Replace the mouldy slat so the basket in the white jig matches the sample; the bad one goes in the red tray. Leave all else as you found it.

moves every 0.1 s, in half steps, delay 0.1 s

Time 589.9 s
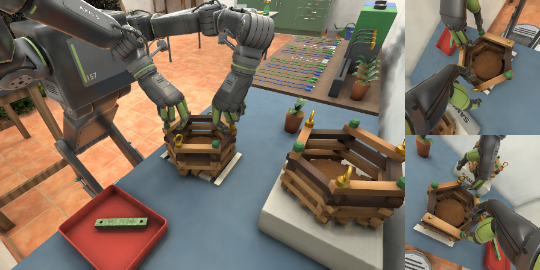C539 R480586371500600501584501446034t515523624i524571626m507572626r490540566l479539560e416496336 L521585372525594524567465566050t515486625i524421625m507421625r490459566l479461559e510535446

L506498498500394500500e506478530
L506498498500394500500
Rt501499500 L504498500500394500500e497466520
L505500502500394500500
L505498502500392500500
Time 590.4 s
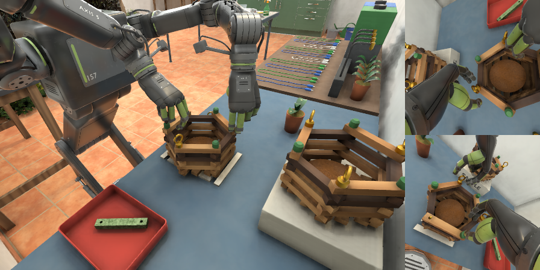C539 R480586371500600501584501446034t515523624i524571626m507572626r490540566l479539560e416496336 L522585372493594534480465592050t515486625i524421625m507421625r490459566l479460559e510527453

L503498503500392500500e488466498
Rt501499501 L502498504500394500500t500495500i500505500m500505500
L502498506500394500500e484470483
L502498506500394500500t500495500i500505500m500505500
L500498506500394500500t500495500i500505500m500505500e482478471
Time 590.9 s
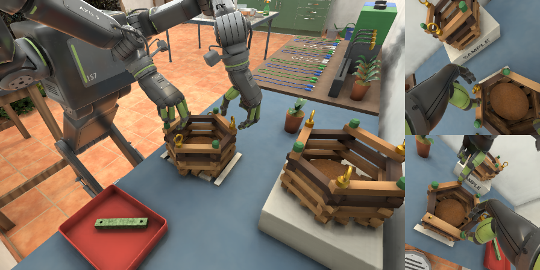C539 R480586371500600501584501446034t515523624i524571626m507572626r490540566l479539560e416496336 L522585372468594511411466532042t515482625i524425625m507425625r490459566l479460559e507519450

L500500506502396499500t500495500i500505500m500505500
L500498504502414499500t500495500i500505500m500505500
L497498503500438500500t500495500i500505500m500505500
L499498503500466500500t500494500i500505500m500505500
L501500502500488500500t500494500i500505500m500505500
